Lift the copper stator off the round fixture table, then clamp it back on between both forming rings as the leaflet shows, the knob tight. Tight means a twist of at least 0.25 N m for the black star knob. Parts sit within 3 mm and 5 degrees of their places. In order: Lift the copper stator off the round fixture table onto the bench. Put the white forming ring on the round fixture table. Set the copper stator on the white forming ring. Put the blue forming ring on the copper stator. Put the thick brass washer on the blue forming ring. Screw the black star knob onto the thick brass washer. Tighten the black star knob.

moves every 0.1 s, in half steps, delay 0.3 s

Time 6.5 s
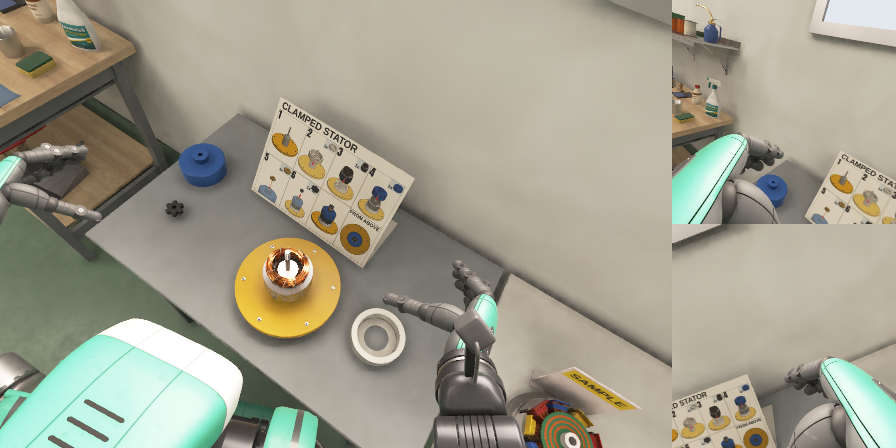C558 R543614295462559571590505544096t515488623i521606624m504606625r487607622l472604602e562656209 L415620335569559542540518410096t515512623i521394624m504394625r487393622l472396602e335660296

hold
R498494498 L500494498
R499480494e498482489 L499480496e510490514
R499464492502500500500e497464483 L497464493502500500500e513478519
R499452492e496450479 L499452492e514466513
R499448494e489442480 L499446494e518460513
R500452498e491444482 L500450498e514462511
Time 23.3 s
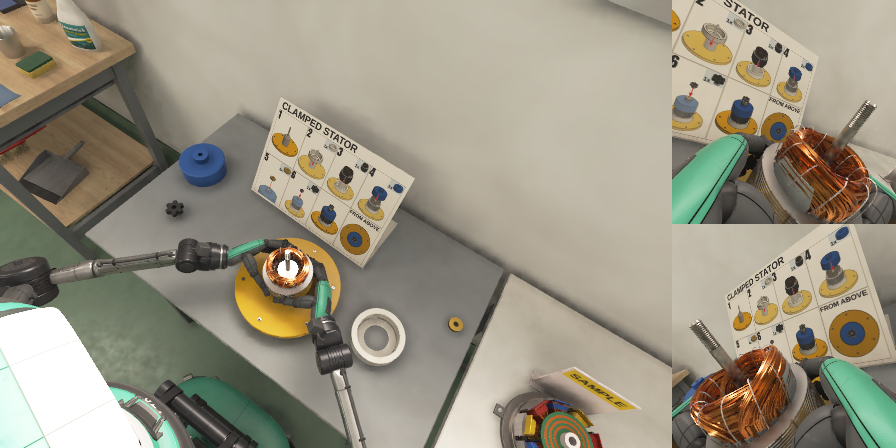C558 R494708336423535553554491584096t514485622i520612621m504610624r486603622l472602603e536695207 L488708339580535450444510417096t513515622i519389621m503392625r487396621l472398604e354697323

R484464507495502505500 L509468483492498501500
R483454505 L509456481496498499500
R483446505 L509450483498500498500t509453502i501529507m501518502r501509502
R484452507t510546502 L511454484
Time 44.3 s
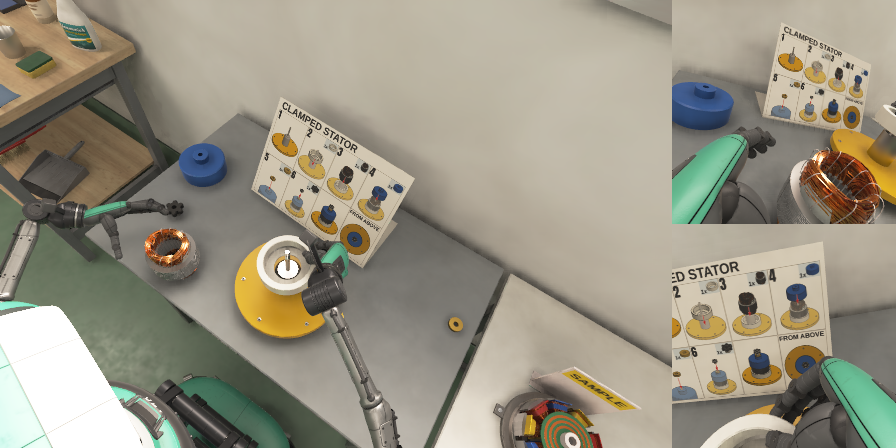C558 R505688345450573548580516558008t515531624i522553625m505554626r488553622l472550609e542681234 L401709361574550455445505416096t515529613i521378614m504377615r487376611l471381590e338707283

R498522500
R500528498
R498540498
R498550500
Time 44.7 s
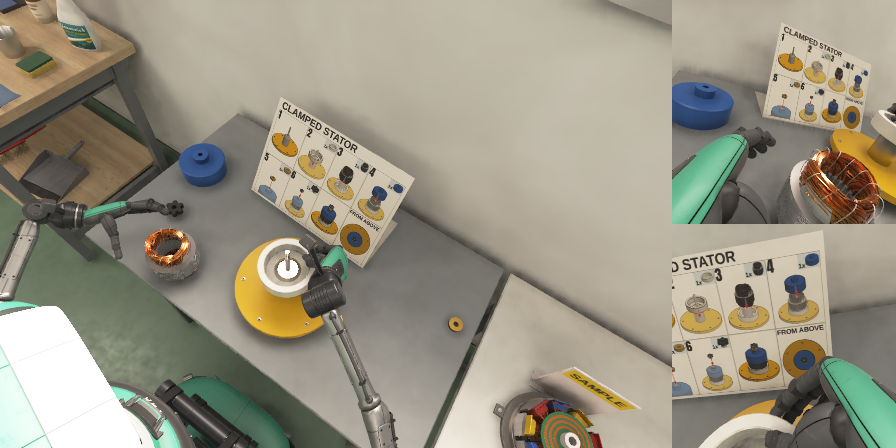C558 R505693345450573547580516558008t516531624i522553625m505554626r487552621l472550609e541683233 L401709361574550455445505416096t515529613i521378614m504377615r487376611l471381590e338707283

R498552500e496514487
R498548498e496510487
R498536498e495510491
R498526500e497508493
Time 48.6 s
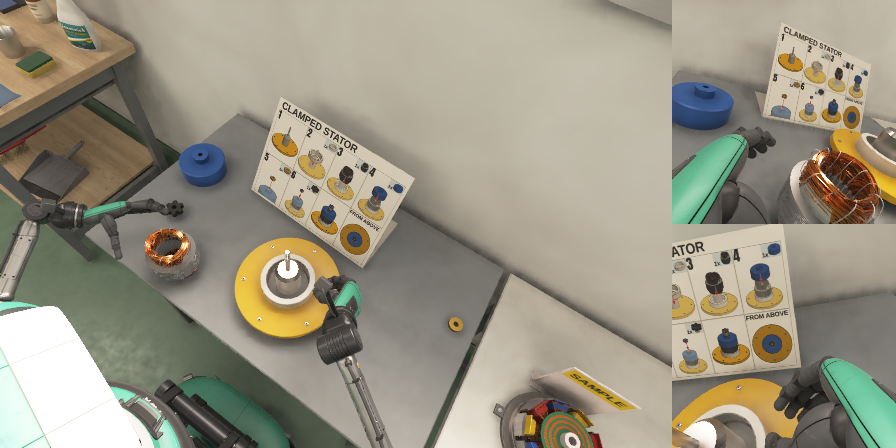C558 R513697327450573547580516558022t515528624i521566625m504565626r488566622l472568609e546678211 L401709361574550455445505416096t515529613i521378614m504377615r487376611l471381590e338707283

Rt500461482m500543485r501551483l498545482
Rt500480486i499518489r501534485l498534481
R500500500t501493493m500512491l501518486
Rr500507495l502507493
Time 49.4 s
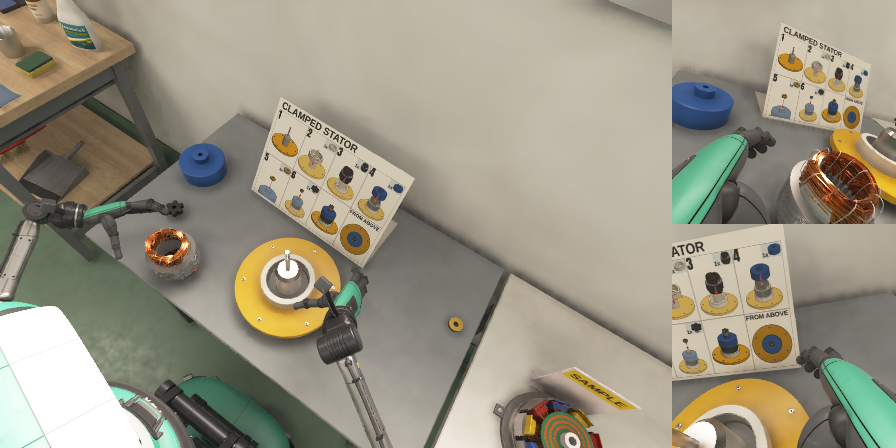C558 R513697327450573547580516558096t515464607i521630607m504629608r488629606l470621589e546678211 L401709361574550455445505416096t515529613i521378614m504377615r487376611l471381590e338707283

R454444530508492501500t500506503i500498501m500498501r500499501
R441432536508490501500t500500499i500498502m500498502
R434428539510490502500t500501500i500498501m500499500
R426430540512490502500t500509505i500494503m500497501e488496577
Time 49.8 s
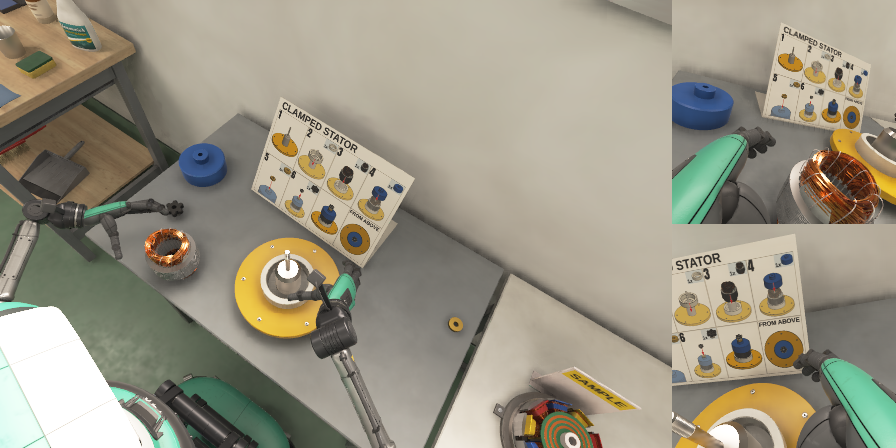C558 R508690330449571548578515561096t515470612i521624612m504625613r488624610l472618591e546679215 L401709361574550455445505416096t515529613i521378614m504377615r487376611l471381590e338707283

R420436539514490502500t500500501i500499500m501500500
R414444536513488504500t500504502i500496502m500498501
R409454535513488504500t500509504i500493503m500496502
R403466532514488502500t500498499i500502499m500501500
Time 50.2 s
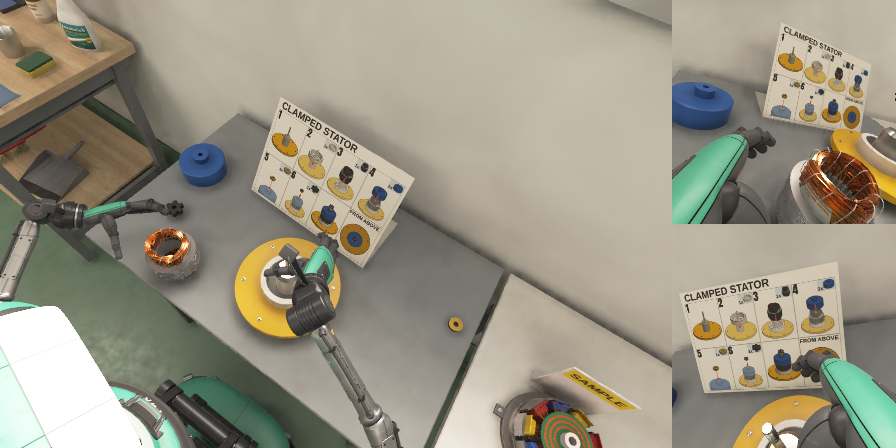C558 R493675338444567550573511567096t515475615i521620614m504622614r488623611l471619591e544679230 L401709361574550455445505416096t515529613i521378614m504377615r487376611l471381590e338707283

R398480527514488502500t500494497m500502500e465504561
R395498520514488502500
R396516512513488504500
R404542505513488504500
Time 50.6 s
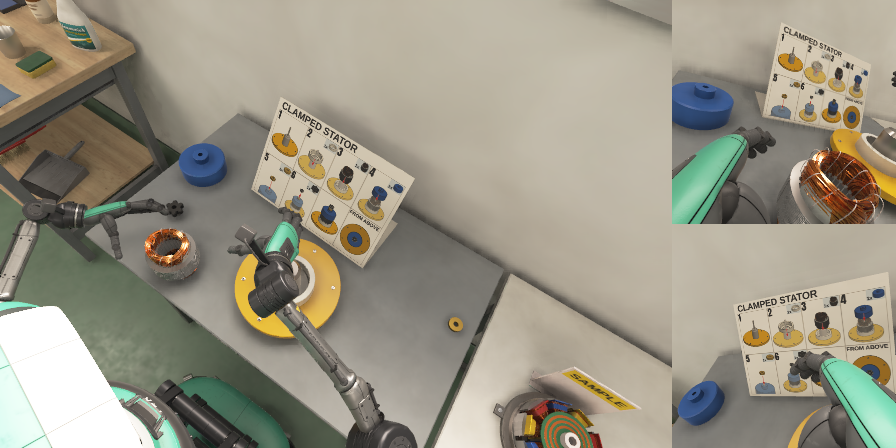C558 R473666346438560550566505575096t515478617i521618615m504621615r488623611l471619591e537679247 L401709361574550455445505416096t515529613i521378614m504377615r487376611l471381590e338707283

R413562499512490502500
R424576491510492502500e468548494
R436586485508494503500e475550483
R449596481506496503500e476552473
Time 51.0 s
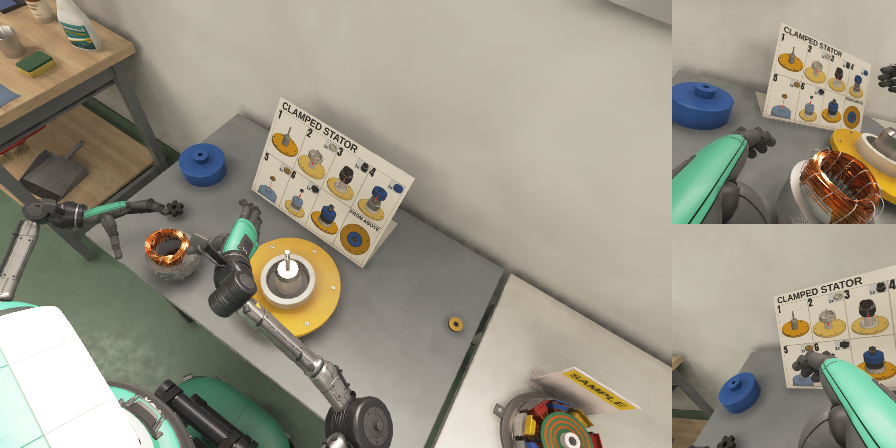C558 R451672348433554550559499580096t515471613i521622613m504623615r488623611l471619591e528684255 L401709361574550455445505416096t515529613i521378614m504377615r487376611l471381590e338707283

R459600479504496501500
R465592480
R471582481
R478560486e486526477
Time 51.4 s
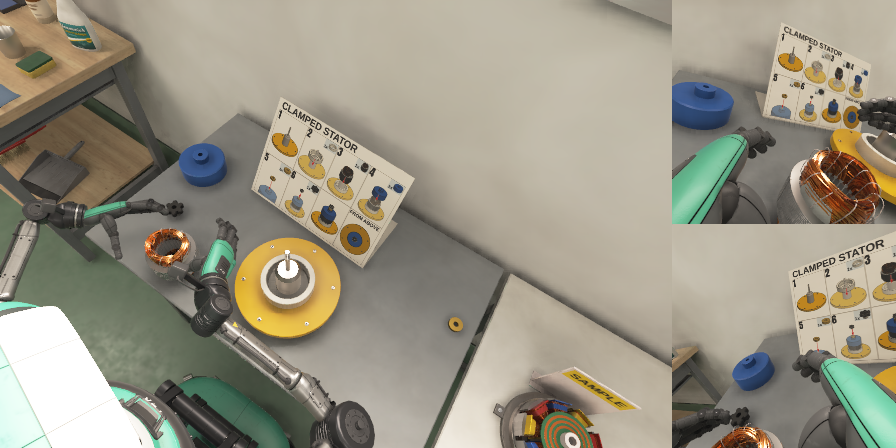C558 R438691346430551550556496583096t515471613i521622613m504623615r488623611l471619591e522695253 L401709361574550455445505416096t515529613i521378614m504377615r487376611l471381590e338707283

R487540492502498500500e494512487
R494520497
hold
hold
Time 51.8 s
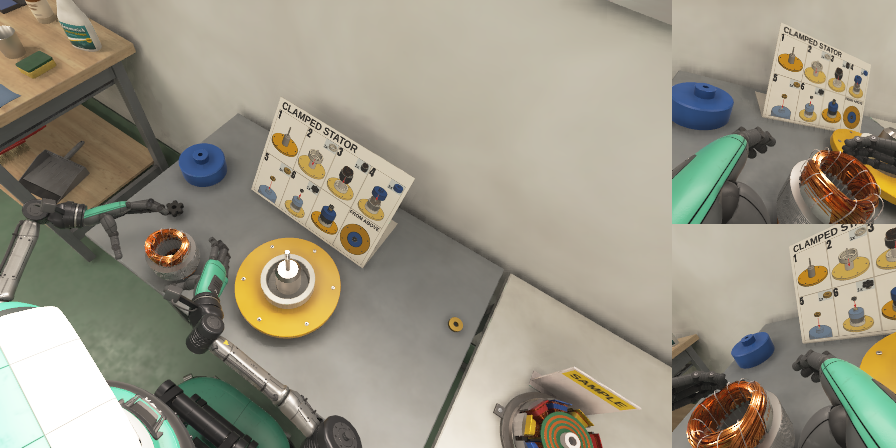C558 R432706342430551550555495583096t515471613i521622613m504623615r488623611l471619591e517704246 L401709361574550455445505416096t515529613i521378614m504377615r487376611l471381590e338707283

hold
R495504503502500502500t500504503i500497503m500496503r500496503l500497503 L507506497499500496500t500497502i500502501r500504503l501503503
R490514508505500507500 L515516495497502491500t500493504i500505503m500502501
R483526515510500510500t500503502i500499502m500499501l500498502 L524528488495502485500t500498501i500503502m500502502r500503502l500502502
R476534518516498513500t500505502i500498500m500498500 L533536486493502481500t500497502i500503502m500502501l500501501
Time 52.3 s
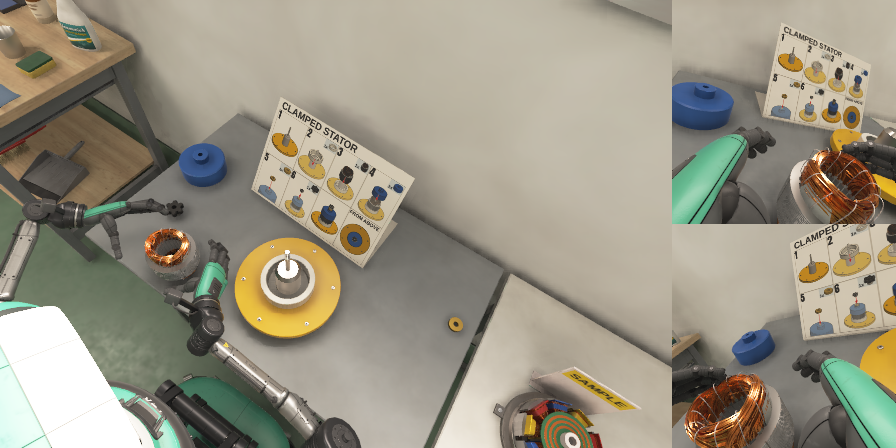C558 R432708342429550550555495583096t515471613i521622613m504623615r488623611l471619591e517705245 L401709361574550455445505416096t515529613i521378614m504377615r487376611l471381590e338707283

R474536520516498513500t500499499i500499500m500499500 L533536484495502483500t500487505i500507503m500504501
R475532518512500512500t500500499i500497502 L531530483497502485500t499500500i500501500m500501500
R477520514507500507500t500506502i500495503m500497501e468516496 L527522486497500491500t500494502i500504502m500503502
R482512511504500503500t500500501i501500500m500499501r500498501l500497502e479506506 L520512489t500507497i500498500m500500501r500502502l500503502
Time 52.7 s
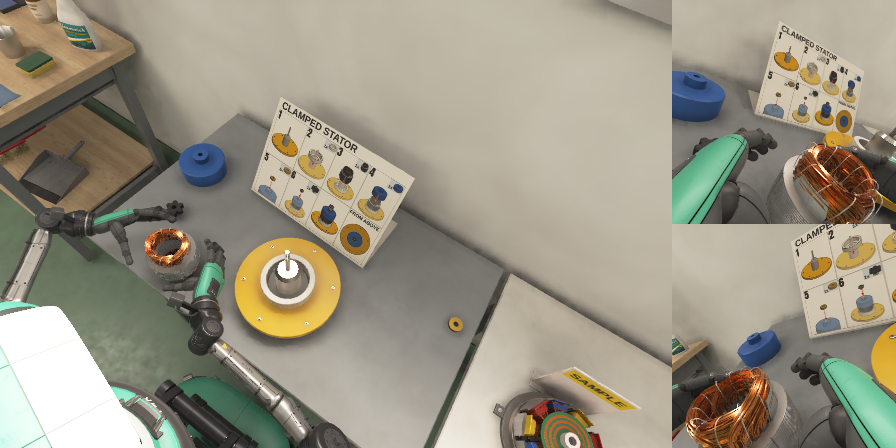C558 R428713345426542552555492583096t515475616i521619616m504620617r488619614l472616593e512709243 L406715359578541452445508417096t515525616i521381616m504379616r488380614l472384593e343711281

R488504508t500503502i501496503m500497503r500495503l500495504 L512504492500500500500t500500501i500501502m500503503r500505504l500505504
R491502505t500501502i500498502m500497503 L507502495t500500501i500502502m500504503r500506504
R495500503m500496503r500496503l500496504 L505500495i500505503m500504503r500507504l500504503
R495500503t500502501i500495503m500495503r500496503l500495504 L505498495t500498501i500506503m500505503r500507503l500505504
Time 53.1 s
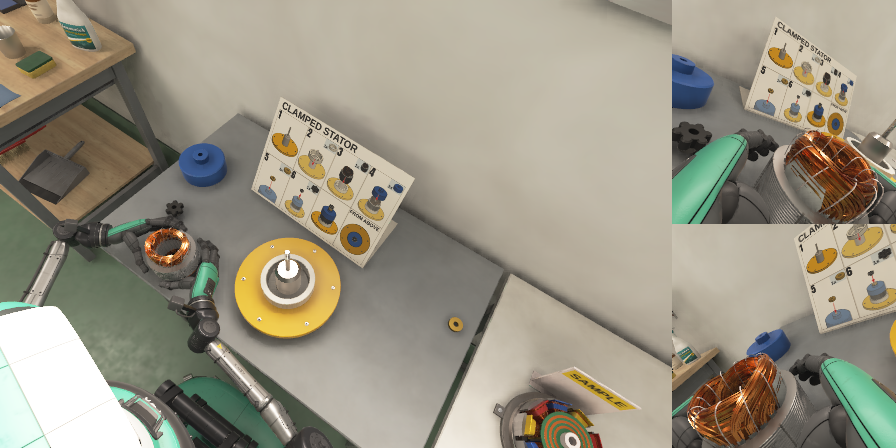C558 R424717349423534554555490583096t515479617i521615618m504617618r488619614l472615594e505713242 L412719356580534451445510417096t515519618i521385618m504382617r488380614l472385594e347714278

R495498503t500502501i500495503m500495503r500496503l500495504 L505498497t500498501i500505503m500505503r500506503l500505504
R493498503t500502501i501500500m500495503r500495503l500496503 L507500497i501500500m500505503r500505503l500505504
R494498501t500503502i500501500m500495503r500495503l500494504 L507500495t500498502m500505503r500504502l500505503
R492500501t500505503i500501499m500495502r500495502 L505500493t500496502m500505502r500505501l500505503
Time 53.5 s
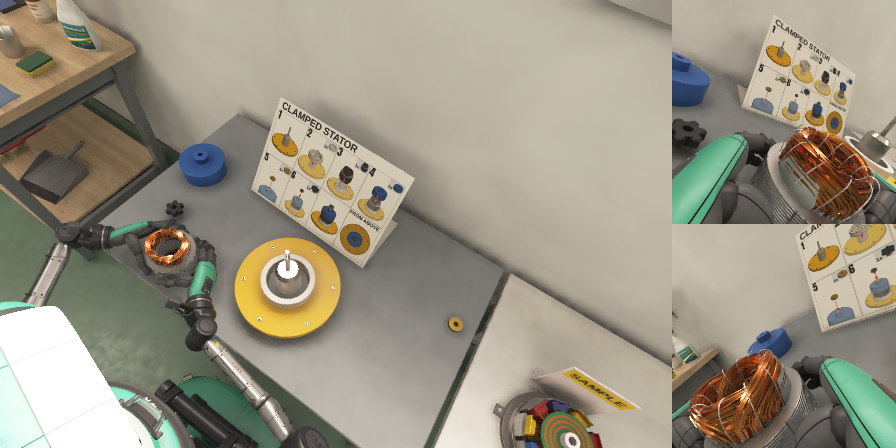C558 R422718350423534555555490583096t515480619i521613620m504613621r488614618l472610599e504713243 L413719355580534451445510417096t515519619i521388621m504386621r488388619l472390598e347714277

R494500501t500505503m500500499r500495501 L505498495t500494503m500505502r500505500
R493498503t500505502m500500499r500495500l500496502 L505498495t501489503i500505502m500503500r500501500l500499500
R491498503t501519504i500487505m500492502r500497501l501500500 L507500493t501472505i500514504m500508501r500502501
R491498503t502536504i500477507m500485503r500494502l500501500 L507500493t502454504i499523506m501513501r500501501
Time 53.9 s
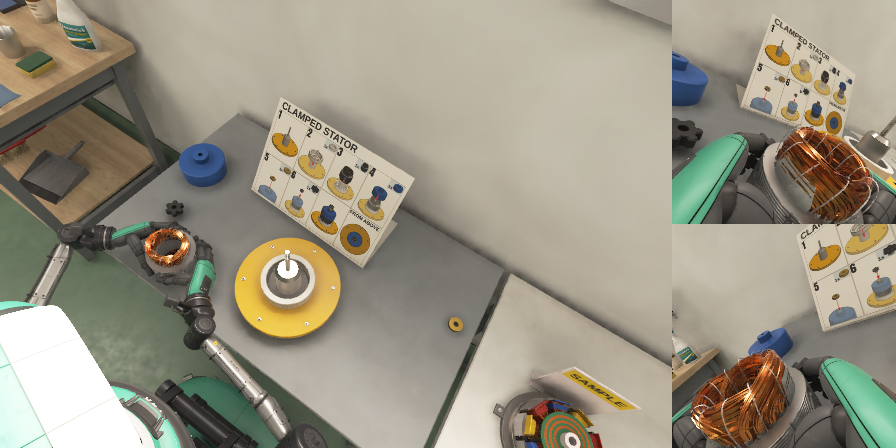C558 R421718351424534555555490583096t515483621i521614620m504610624r488608621l472603603e503714243 L415719354580534451445510417096t515518621i521387620m504391624r488394622l472397603e348714276

R491500505t503550502i500471508m500481503r501491502 L510500492t502450502i499526506m501516502r500507502
R487500504t503550502i500472507r501492502 L512500492r501508502
R487500504 Lt503452502i500526506m501517502
Rt502550502m501484502
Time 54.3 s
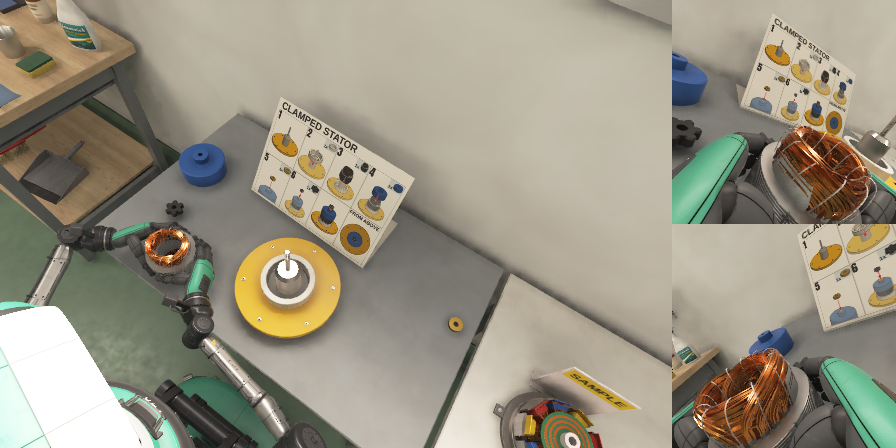C558 R421718351424534555555490583096t514484621i520612621m504609624r487607621l472602604e502714244 L415719354580534451445510417096t514514622i521388620m503391624r487394622l472398603e348714276

L514500492t503450501i500525506m501515502r501506501
hold
R487500506
L514502492500500498500
R487498506 L514500492
R485494505500500502500 L514496490498500500500
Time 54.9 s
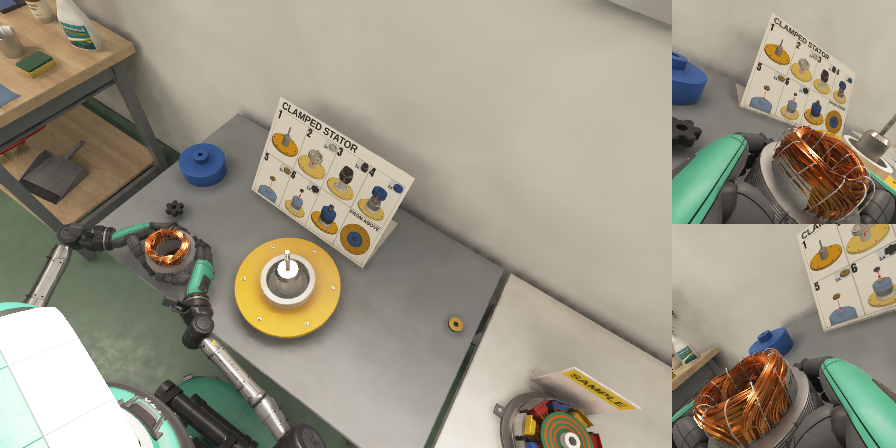C558 R421718351424534555555490583096t514486622i520612621m504610624r487607621l472600604e502714244 L415719354580535451445510417096t513513622i520387620m503390624r487394621l472398603e347714276

R481486503497500504500 L513490486
R482474501495498505500 L513480486496500501500
R482462501493498507500i500471507r501494502e503484527 L513470486491500503500
R482452501 L513460486493502503500t507451501r502505501
R482448501 L513456484
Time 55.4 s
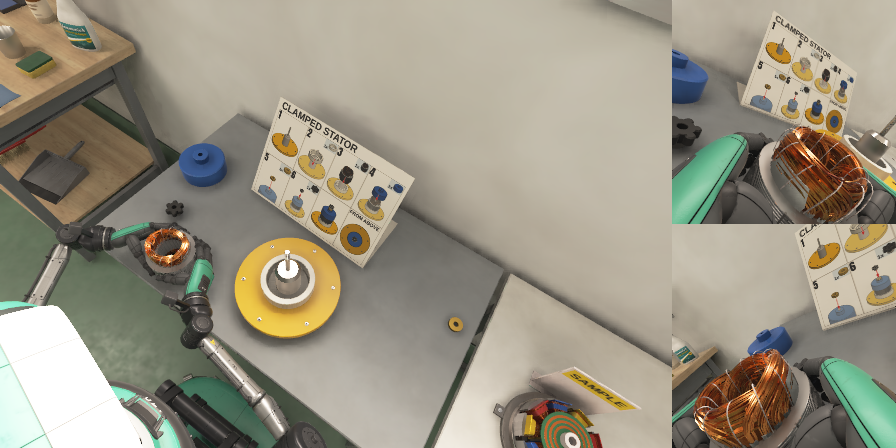C558 R420717351424535555556493583096t510486622i520613621m504610624r487608621l472600604e502714244 L415718353580534451445507417096t509513622i519387620m502389623r486393621l472398603e347714276

R484450501502496502500t508549502m501482502 L515460484
R484456501 L515466484
R484466501 L515476486
L515484486
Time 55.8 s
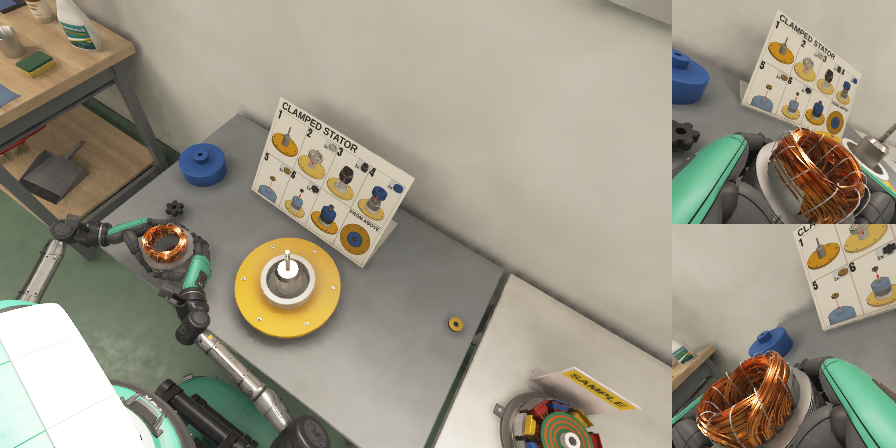C558 R420712351423535554557497582096t506487621i519613620m503611624r486609621l472601604e503712247 L414713353580534450446502416096t504511622i518386619m502388623r486391620l472398603e345712276

hold
hold
R484464501 L515472486
R484446501 L515454486
R484424499e504476535 L515432484504506499500
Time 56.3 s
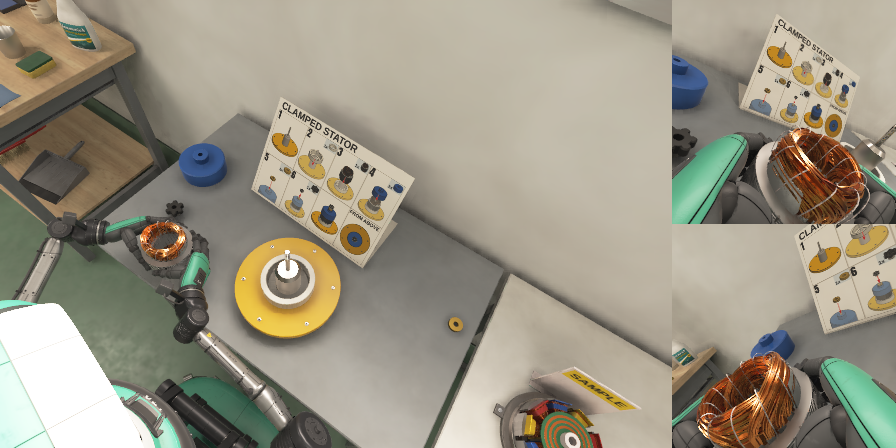C558 R420709351423535554557498582096t504487621i519613620m502611624r486609621l472601604e503711248 L415711353580534450447502416096t504511622i518386619m502387623r486390620l472398603e344712276

R484412499e505472541 L515420482
R484404499506496501500e503470543 L515410484504506499500
R484404499e498470544 L513410484
R484402499e496468544 L513408482504506499500
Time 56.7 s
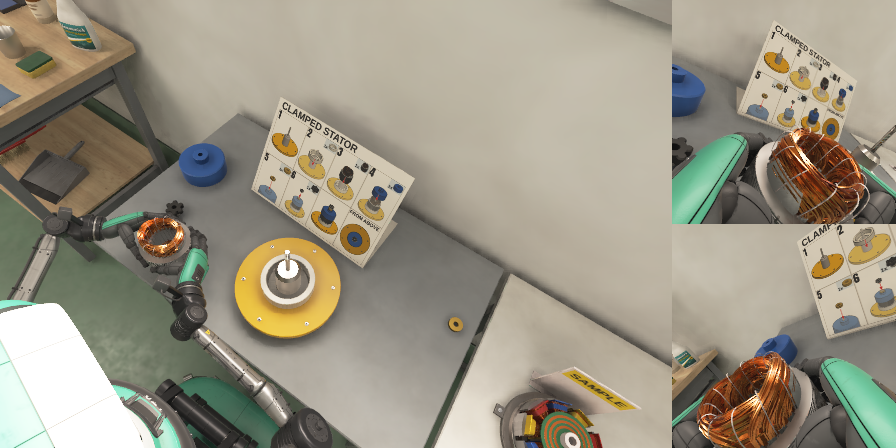C558 R420703351424535554557498582096t503487621i519613620m502611624r486610621l472601604e504709250 L415704353580534450447502415096t504511622i518386619m502387623r486390620l472398603e343711278

R486404500504494501500e496466544 L515410482
R490402498e497464542 L520410481
R495406495504494503500e499464538 L524410480504506501500
R501406494e504462535 L532410477
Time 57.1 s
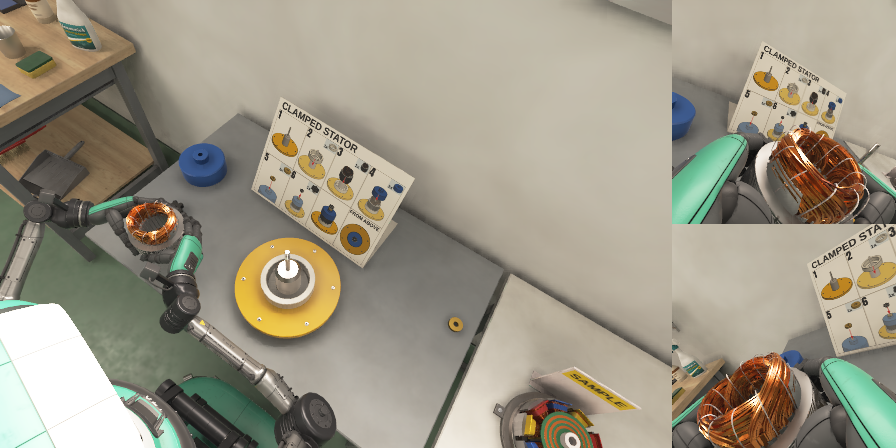C558 R420686351424535555557497582096t503487621i519613620m502611624r486610621l472601604e505704257 L415688353580535451447503415096t503511621i518386619m502387623r486390620l472398603e340709283

R510410492506496501500e509464530 L541416475504506499500
R522416490e517466521 L552422473
R535424488e524468512 L564428471
R549432486e535472500 L579436467
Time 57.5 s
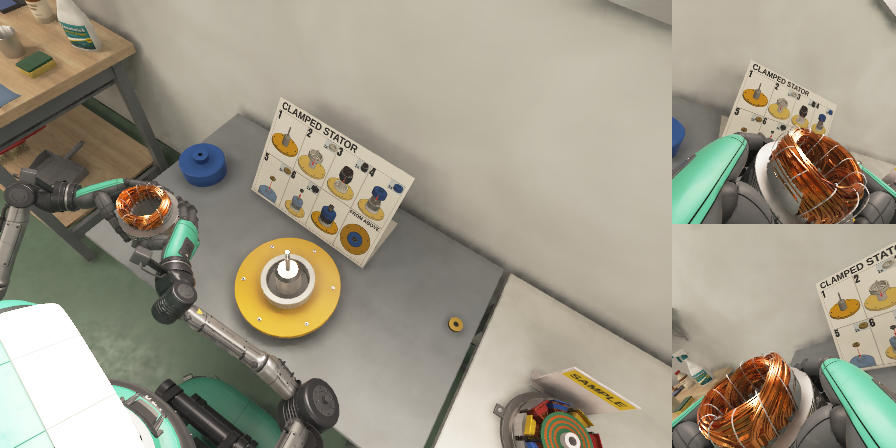C558 R422670351423534555557497582096t503487621i519613620m502611624r486610621l472601604e506698263 L417672353580536451447503415096t503511621i518386619m502387623r486390620l472398603e337704292

R560442484e545478488 L589446465
R566458481e549484474 L596460462
R571468480e551488462 L600470461504504499500
R573478480e553492454 L602480461
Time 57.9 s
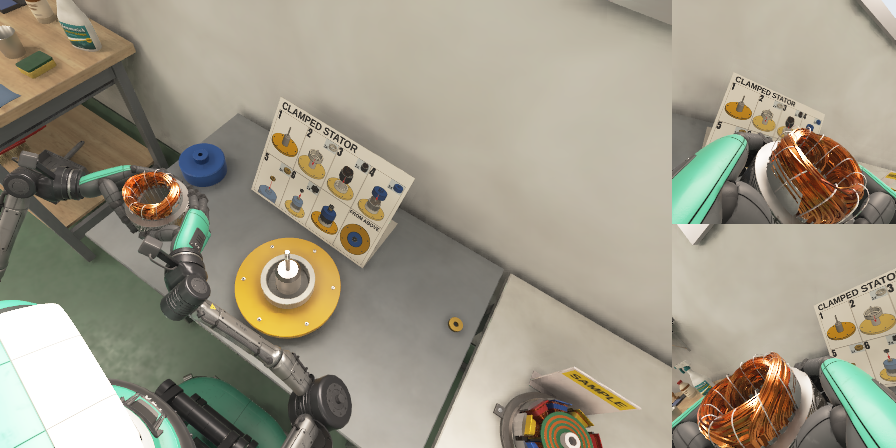C558 R432657348424533555557496582096t503487621i519613620m502611624r486610621l472601604e513693264 L427659351580536451446504416096t503511621i518386619m502387623r486390620l472398603e335698302

R571484480e551492450 L600484461
R570488482e548492448 L600488461
R570488482e542488445 L598486462e524432569
R568488482e541486442 L596488464t512453502r501506502e555476567
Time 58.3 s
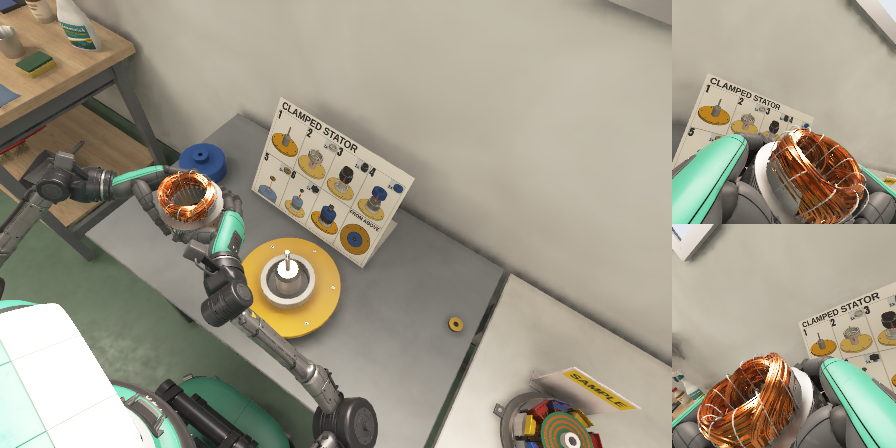C558 R451652344424533556558496582096t503487621i519613620m502611624r486610621l472601604e525691254 L445654347580536451446505416096t503511621i518386619m502387623r486390620l472398603e334687313

R568488482e537482442 L594488464e585518562
R568488482e535480441 L596486462
R571488480 L596486462
R566494481 L592492463
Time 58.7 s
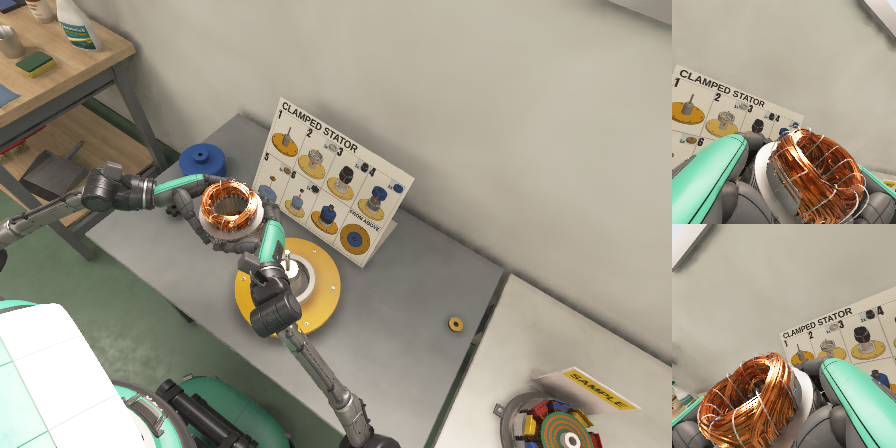C558 R470653341424533556558496582096t503488621i519613620m502611624r486610621l472601604e535690239 L465654343579537451446504416096t502511621i518386619m502387623r486390620l472398603e339676326

R554506483 L581504466
R528526489 L554524471
R501542494 L529540477
R484552499502494500500 L511552482
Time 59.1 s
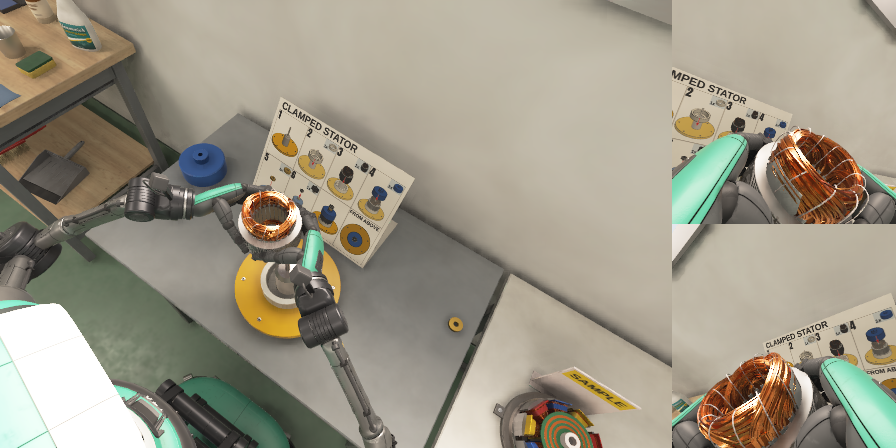C558 R488653337423533555557496582096t503488621i519613620m502611624r486610621l472601604e541686224 L483655339579537452447504416096t502511621i518386619m502387623r486390620l472398603e358683335

R478554500 L505552483501506496500
R478556498 L507554483
R480552497 L509550481
R482540499 L509540481
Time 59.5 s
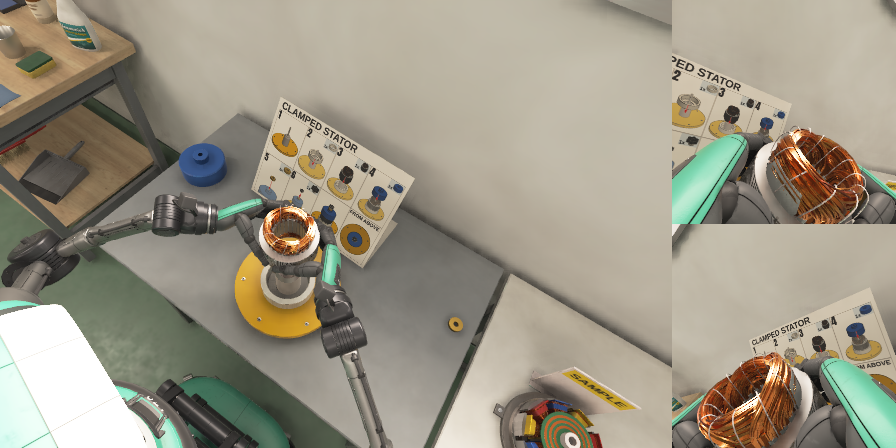C558 R495664335423533555557496582096t503488621i519613620m502611624r486610621l472601604e541687215 L490666338579537452447504415096t502511621i518386619m502387623r486390620l472398603e362689333

R480526498 L507524483
R478506500 L507504483
L507490483
hold
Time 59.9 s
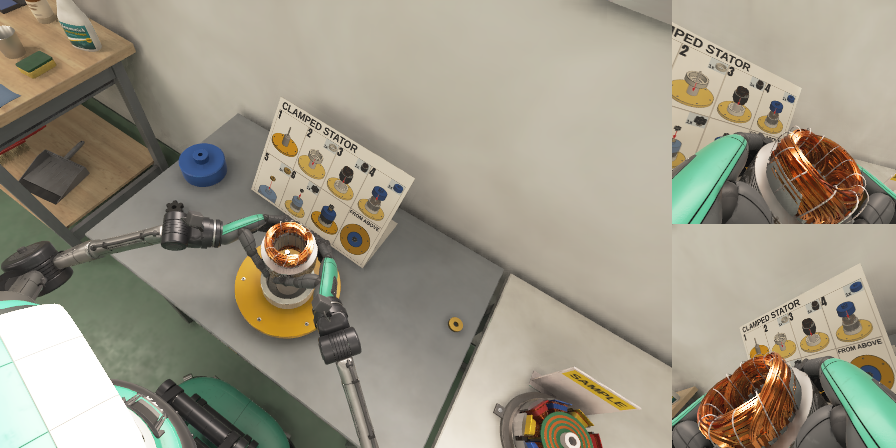C558 R495678335423533555557496582096t503487621i519613620m502611624r486610621l472601604e539691210 L490680338579537451447504416096t502511621i518386619m502387623r486390620l472398603e359693329

R480484498
R480486498 L507484483
R478494498 L507494483
R476504498500494500500 L505504483501506496500
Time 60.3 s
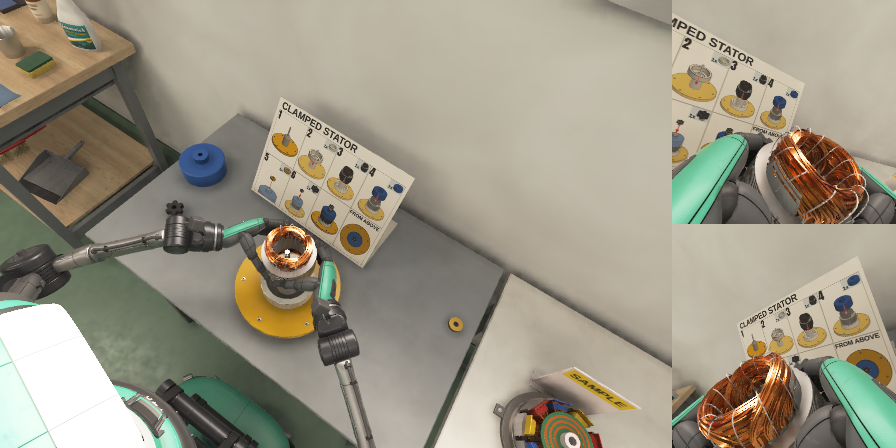C558 R495681336423533555557496582096t503488621i519613620m502611624r486610621l472601604e538692210 L489682338579537451447504416096t502511621i518386619m502387623r486390620l472398603e358694328

R474512497 L503512482
R474516499500494500500e499504508 L503516482499504496500
R476516500 L505516483e500502500
R478512500 L507512485e502500502
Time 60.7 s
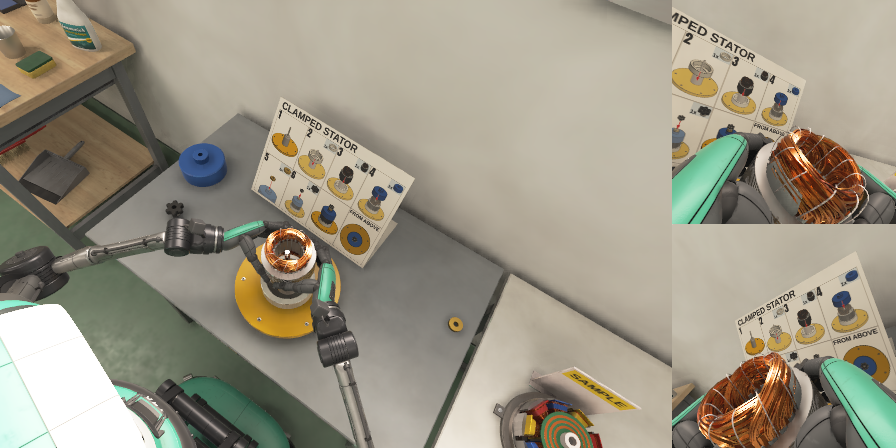C558 R494684335423533555557496582096t503488621i519613620m502611624r486610621l472601604e538693209 L489686337579536451446503416096t502511621i518386619m502387623r486390620l472398603e357695327

R480510498 L509508485
R480510498 L509510483
R480516498 L509514483
R480518500 L509516485
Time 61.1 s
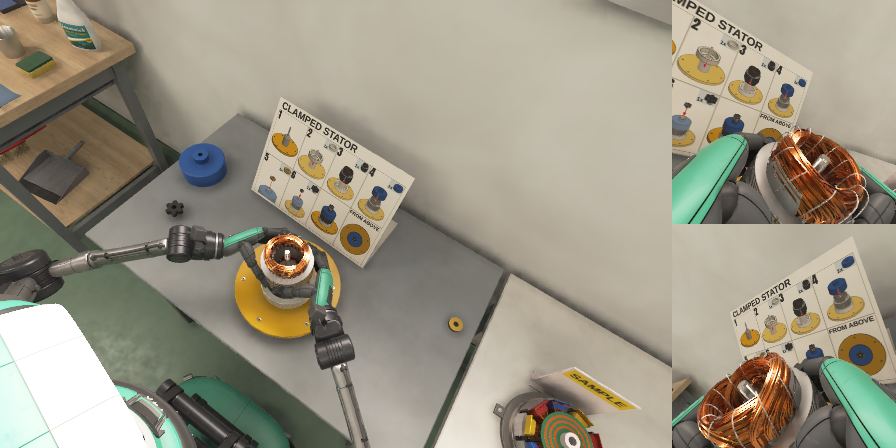C558 R494691335423534554557497582096t503488621i519613620m502611624r486610621l472601604e537694208 L488692337580535451447502415096t502511621i518386619m502387623r486390620l472398603e355695325

R480520500 L509518485
R480518500 L509518485
R480512500 L509512485
R480504500 L511502486
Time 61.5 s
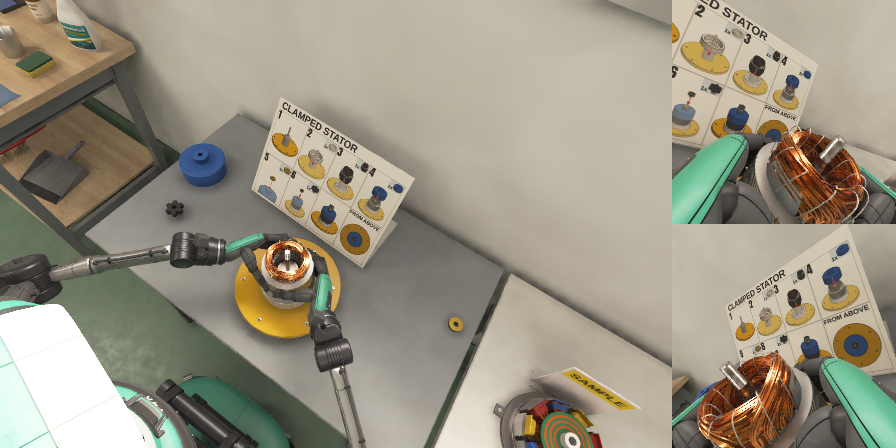C558 R494698335423534554557497582096t503488621i519613620m502611624r486610621l472601604e536695206 L488699337580535451447502415096t502511621i518386619m502387623r486390620l472398603e354697323

R480502498 L511500486
R480504498 L509502485
R484506499502496500500 L508504489503506496500
R486506500502496500500 L508506491503506496500
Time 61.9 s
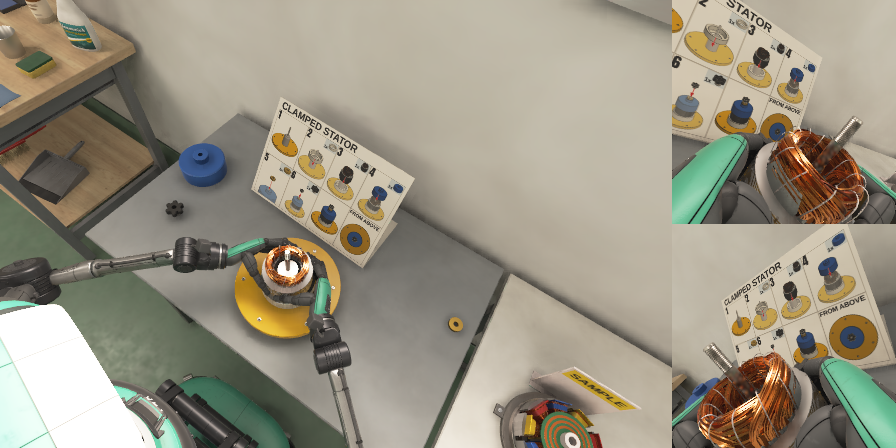C558 R494703335423534555557496582096t503488621i519613620m502612624r486610621l475601604e534697206 L488704337580535451447503415096t502511621i518386619m502387623r486390620l475397603e354698322

R488508498502494500500 L505506493503504496500
R492510499504494501500 L505508495503504496500
R492510499502496500500t506548501r500492502 L505506495t505452501i501526507l497504503
Rt503548501m502482502r499492502 Lt501452501l501503502
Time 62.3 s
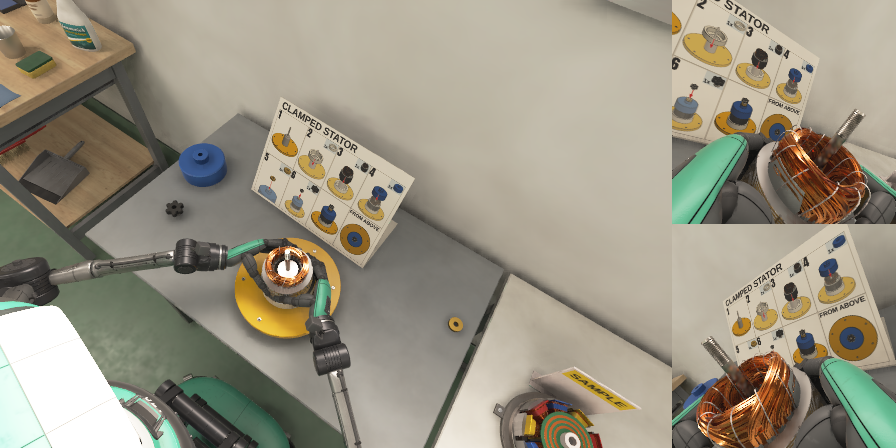C558 R494704335424534555557493582096t506488622i519613620m503611624r488610621l478601604e534697205 L488706337580536452446507416096t506511622i519386619m502388623r488390620l477396602e354697322

R490506500t500548500 Lt498452500m501516502
Lt497452500l503503501
R490506498t498536503i502478507m502486502r499495501l495502499 Lt497464503i501519506m501512502r499503501l502502501
R496506497t500512503i501492503m501495501r500498501l498501500 L501502496t499488503i500506503m500504501r500501500l500501500
R501506494t500499500i500499500m500500499r501500500l500501500 L494502499t501500500i500499500m500499500r500499500l499499500
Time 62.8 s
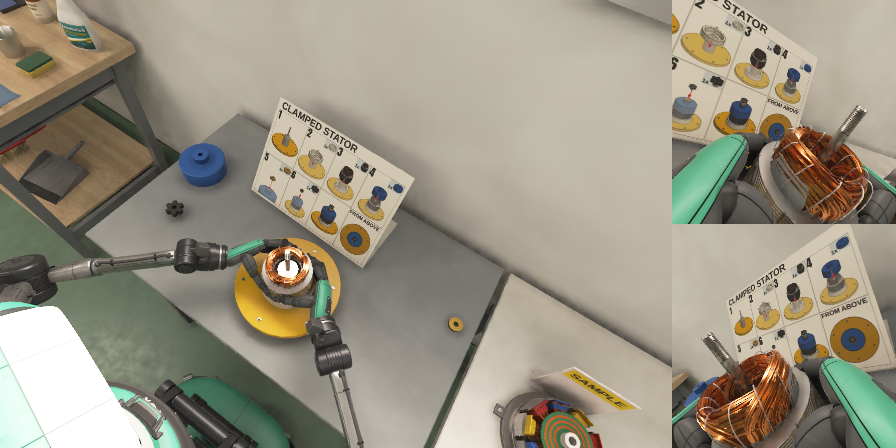C558 R494704335424535555555491583096t510488622i519614620m502611624r488609621l479600604e535696206 L488707338580535451445508417096t510512622i520386620m503389623r489391620l474397603e353696323

R506506491t500498499i500500499m500501499r500501500 L491500503t500501500i500499499m500499499r499498499l499499499
R508506489i500501499m500501499r499502499l499502499 L489500504t499501500i500499499m500498499r499497499l499498499
R510506490t500497499i500502499m500501499r499503498l499503498 L489500504t499502499i500498498m500498498r499497498l499495497
R512506490t501495498i501504497m500504497r499504497l498507496 L491498506t501505498i500495496m500495496r499495497l499491494
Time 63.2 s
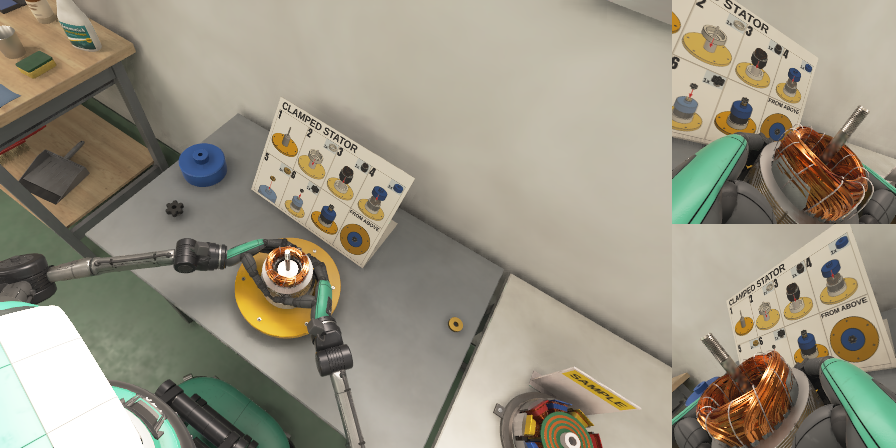C558 R494704334423534554555491583096t510487622i518615619m502613623r489610620l480600604e536695205 L487707338580535451445508417096t511513622i519384619m503387623r490391620l474397603e353696324

R514502490t503489495i502508494m501509493r500507494l496515489 L488496508t502511495i501490492m500491493r498488491l499489491
R520492489t503487493i502511491m501511491r500511492l496518486 L481490513t503515492i501488490m501489491r498486489
R527480483494502497500t502489493i502507494m501507493r499509494l497513490 L473480516501500504500t502511493i501491493m501493494r499491493
R534468478490502490500t501495496i501501499m501501498r499505497 L466470520504498511500i501497498m501498498r499498499l499496497
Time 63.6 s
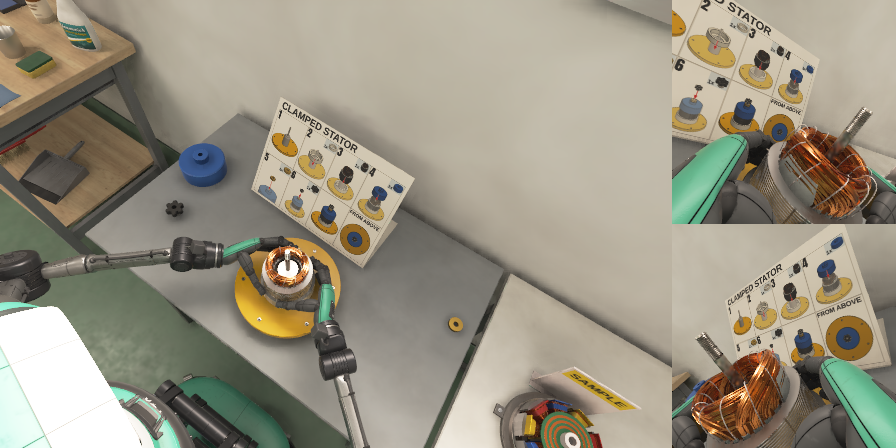C558 R496705332423534554555491583096t510483620i519618617m502616621r488614618l476603602e537692204 L485707339580535451445509417096t510517621i520381616m503384620r489386617l473391599e351693324

R532464479486500485500t502499498i501497502l499503497 L470462521507498517500t499501499i501502502m500502502r500502502
R525462484486500485500i500496503 L477462516507500519500t502500500i500504504m500502502l499496496
R516470491488502488500 L484470509505500515500i500505504m500501501l499496496
R509480495492500490500 L491480506505500509500i500504503
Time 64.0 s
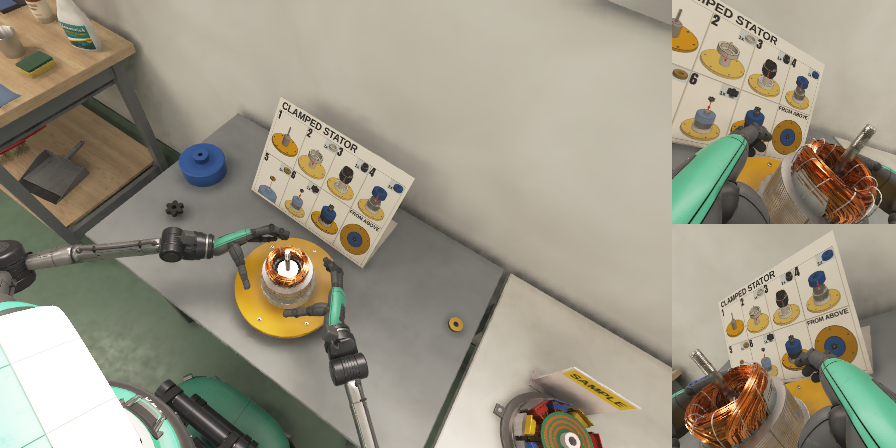C558 R503701329425540553555493583096t513471613i521626611m504624614r487623611l472618591e541686200 L479703343578540452445507417096t513529613i521371608m504376613r488375610l473386595e346686326

R504490499i500499501 L495490503503500505500i500503502
Ll499497497
hold
hold
